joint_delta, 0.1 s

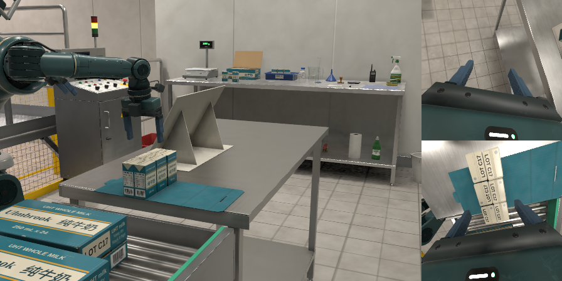R joints 81 122 -86 111 -84 78 -25, 221 -575 174, 14 3 -99, 23 -97 0, 96. L joints 60 48 -53 127 47 -90 -126, 487 170 230, 63 -11 -77, -17 -99 0, 78. Torso joints 505. Base. Camera -708 -1542 471, 77 59 -23, 61 -79 0

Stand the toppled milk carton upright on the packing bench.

R496481506497499501502500 L499501501501500501500500 B502501489
